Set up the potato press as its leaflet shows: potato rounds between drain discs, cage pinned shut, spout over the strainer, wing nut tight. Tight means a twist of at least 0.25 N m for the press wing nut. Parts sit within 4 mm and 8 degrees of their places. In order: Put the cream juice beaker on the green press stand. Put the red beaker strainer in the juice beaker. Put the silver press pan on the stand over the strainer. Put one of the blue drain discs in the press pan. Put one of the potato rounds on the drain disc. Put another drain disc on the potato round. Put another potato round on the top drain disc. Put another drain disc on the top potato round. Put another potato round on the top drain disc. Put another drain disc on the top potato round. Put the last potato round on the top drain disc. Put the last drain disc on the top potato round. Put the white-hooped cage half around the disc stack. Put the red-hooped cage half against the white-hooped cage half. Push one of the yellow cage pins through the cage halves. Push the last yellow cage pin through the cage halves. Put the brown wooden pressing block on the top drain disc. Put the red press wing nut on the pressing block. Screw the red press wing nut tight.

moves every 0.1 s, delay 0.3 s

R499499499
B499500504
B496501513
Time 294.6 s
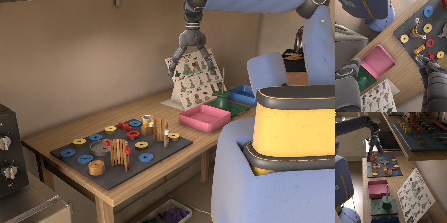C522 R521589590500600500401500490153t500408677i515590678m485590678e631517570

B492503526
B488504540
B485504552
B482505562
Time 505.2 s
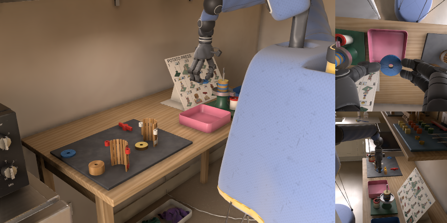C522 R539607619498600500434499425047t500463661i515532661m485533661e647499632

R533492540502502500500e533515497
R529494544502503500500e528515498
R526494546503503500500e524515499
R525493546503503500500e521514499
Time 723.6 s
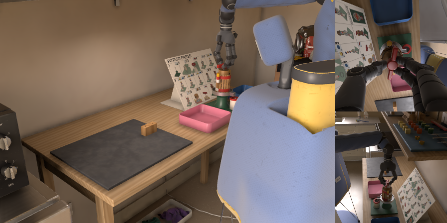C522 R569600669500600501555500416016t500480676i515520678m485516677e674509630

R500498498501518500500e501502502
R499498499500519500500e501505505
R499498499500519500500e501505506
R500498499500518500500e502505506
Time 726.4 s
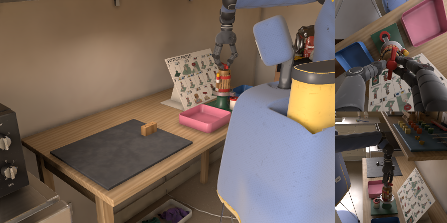C522 R570600669501600500404501473016t500478677i515518678m485515678e674509629

R499498497500519500500e501502501
R499498497500518500500e502505505
R499498497500518500500e502505506
R499498496500518500500e502505506
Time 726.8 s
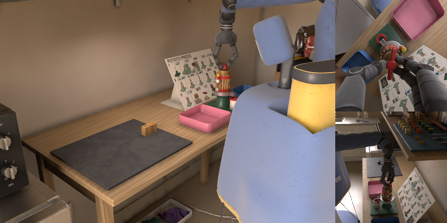C522 R570600669501600500400501499016t500478677i515518678m485515678e673507627

R498498496500519500500e502505506
R498498497500519500500e502505506
R498499497500518500500e502504505
R498499497500518500500e501499499
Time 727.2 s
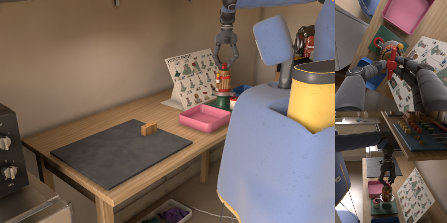C522 R570600669501600500403501526016t500478676i515518678m485515678e674508629

R498498497500518500500e499495493
R498498497500518500500e500497496
R498499497500518501500e502502502
R498499497500518501500e503505505
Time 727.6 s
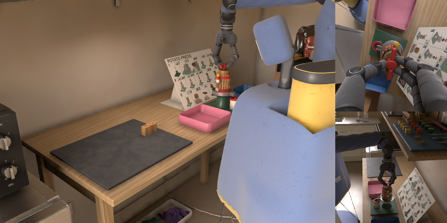C522 R570600669501600500414500551016t500478676i515518678m485515678e674508629

R498499497500519500500e501505506
R497499497500519500500e500505507
R497499497500517500500e501505507
R498499498500514500500e502505506
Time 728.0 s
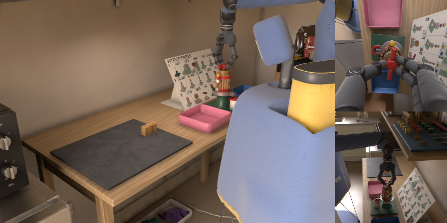C522 R570600669500600500430500571016t500479676i515519678m485516678e674508628

R498499498500511500500e501505505
R497499497500508500500e502504504
Re501503503
R498499498
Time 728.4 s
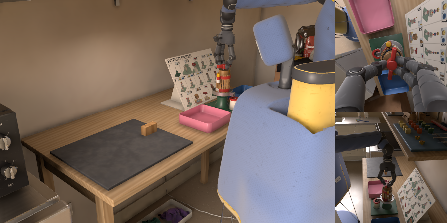C522 R570600668500600500450500587016t500479676i515518678m485516678e674509630

hold
hold
hold
R497499498t500505498i500497499m500498499
Rt500499500i500499500m500499500
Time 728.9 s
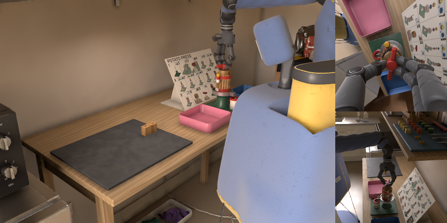C522 R570600668500600500457500590017t500478676i515519678m485516678e674509630

R497499497t500498500i500502500m500502500
R497499497t500498500i500503500m500503500
Rt500497500i500505500m500504500
Rt500492500i500508500m500511500
Rt500484500i500516500m500520499
Rt500478500i500522500m500529499
Rt500474500i500527501m500528500
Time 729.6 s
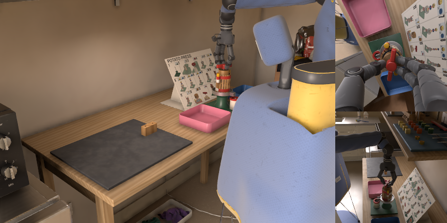C522 R570600668500600500457500590024t500475677i515522678m485521678e674509630

Rt500473500i500528500m500526500
Rt500479500i500523500m500520500
Rm500512500
hold
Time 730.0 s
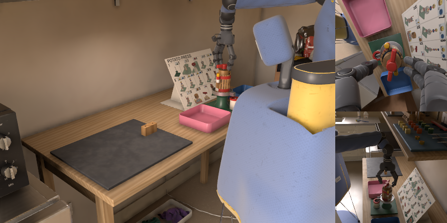C522 R570600668500600500456500590077t500450677i515547679m485550678e674509630

hold
hold
hold
hold
hold
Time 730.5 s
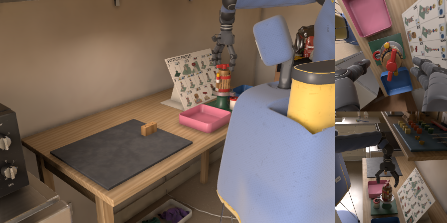C522 R570600668500600500456500590110t500433677i515565678m485565678e674509630

hold
R499498499
hold
R499498498
R499498497500498500500
R499497498500492500500
R499498499500485500500
R499498499500478500500e500497496
R499498498500472500500e500495494
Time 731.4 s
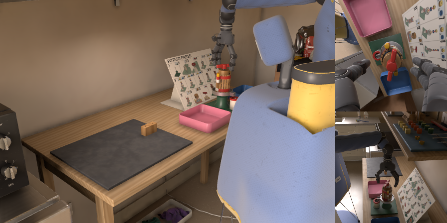C522 R569600668500600500454500589110t500433677i515565678m485565678e674509630

R500498498500465500500e500494493
R500499498500459500500e500494493
R500499499500454500500e499494491
R500498499500452500500e498493490
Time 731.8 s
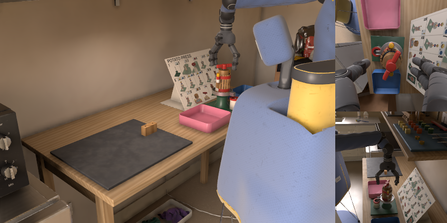C522 R569599668500600500427500568110t500433677i515565678m485565678e673507628

R500498498500452500500e498493490
R499499498500451500500e497492490
R499499499500451500500e497492489
R499498499500451500500e497492489
